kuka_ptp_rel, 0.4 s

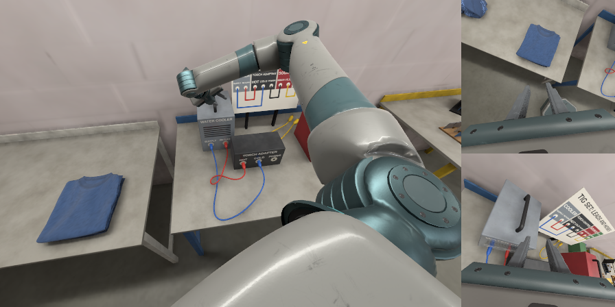R joints 98 41 -116 96 52 -94 -103, 718 -433 1191, 34 -67 -66, -40 -73 55, 42. L joints 35 85 -29 131 -97 75 48, 481 420 1220, 35 -16 -92, 2 -98 18, 42. Torso joints 929. Base. Head -37 50. Camera 116 -41 1649, 51 -39 -77, -60 -80 0

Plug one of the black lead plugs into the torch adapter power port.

R: PTP_REL {A1 -0.01, A2 0.22, A3 -0.02, A4 0.03, A5 -0.08, A6 0.17, A7 -0.08}
L: PTP_REL {A1 0.18, A2 -0.20, A3 0.04, A4 0.23, A5 -0.12, A6 0.35, A7 0.30}
SET_base({forward 3.2, left -47.9, turn_left -2.49})
